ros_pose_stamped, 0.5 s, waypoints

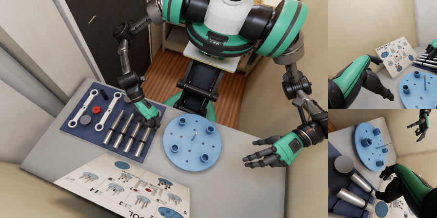R 501 -130 117, 50 3 -86, -6 100 0, 42, tips 15 19 124, 24 75 125, 6 76 125, -10 40 66, -21 39 60. L 470 268 246, 26 -52 -81, -85 29 -45, 96, tips 15 12 123, 24 -105 124, 6 -106 125, -10 -40 66, -22 -39 60. Base. Camera 715 36 804, -42 -17 -89, -43 90 2
right_pose: {position: {x: 0.5013, y: -0.1298, z: 0.1171}, orientation: {x: -0.028, y: 0.965, z: 0.008, w: 0.261}}
right_gripper: {position: 0.0417}
right_thumb: {thumb_x: 0.0150, thumb_y: 0.0187, thumb_z: 0.1241}
right_index: {index_x: 0.0236, index_y: 0.0753, index_z: 0.1251}
right_middle: {middle_x: 0.0063, middle_y: 0.0756, middle_z: 0.1252}
right_ring: {ring_x: -0.0099, ring_y: 0.0399, ring_z: 0.0665}
right_little: {little_x: -0.0215, little_y: 0.0391, little_z: 0.0599}
left_pose: {position: {x: 0.4699, y: 0.2684, z: 0.2458}, orientation: {x: 0.514, y: -0.801, z: 0.305, w: 0.035}}
left_gripper: {position: 0.0960}
left_thumb: {thumb_x: 0.0151, thumb_y: 0.0123, thumb_z: 0.1230}
left_index: {index_x: 0.0237, index_y: -0.1054, index_z: 0.1243}
left_middle: {middle_x: 0.0059, middle_y: -0.1061, middle_z: 0.1253}
left_ring: {ring_x: -0.0098, ring_y: -0.0401, ring_z: 0.0665}
left_little: {little_x: -0.0215, little_y: -0.0392, little_z: 0.0602}
base: {forward: 0.0000, left: 0.0000, turn_left: 0.000}

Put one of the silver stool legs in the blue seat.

right_pose: {position: {x: 0.5173, y: -0.1294, z: 0.0349}, orientation: {x: -0.032, y: 0.965, z: 0.009, w: 0.261}}
right_gripper: {position: 0.0418}
right_thumb: {thumb_x: 0.0151, thumb_y: 0.0185, thumb_z: 0.1239}
right_index: {index_x: 0.0236, index_y: 0.0756, index_z: 0.1248}
right_middle: {middle_x: 0.0060, middle_y: 0.0751, middle_z: 0.1259}
right_ring: {ring_x: -0.0099, ring_y: 0.0400, ring_z: 0.0667}
right_little: {little_x: -0.0213, little_y: 0.0391, little_z: 0.0600}
left_pose: {position: {x: 0.4701, y: 0.2685, z: 0.2456}, orientation: {x: 0.514, y: -0.801, z: 0.305, w: 0.035}}
left_thumb: {thumb_x: 0.0150, thumb_y: 0.0120, thumb_z: 0.1231}
left_index: {index_x: 0.0238, index_y: -0.1054, index_z: 0.1243}
left_middle: {middle_x: 0.0055, middle_y: -0.1062, middle_z: 0.1253}
left_ring: {ring_x: -0.0098, ring_y: -0.0397, ring_z: 0.0662}
left_little: {little_x: -0.0214, little_y: -0.0392, little_z: 0.0601}
base: {forward: 0.0001, left: 0.0001, turn_left: 0.000}
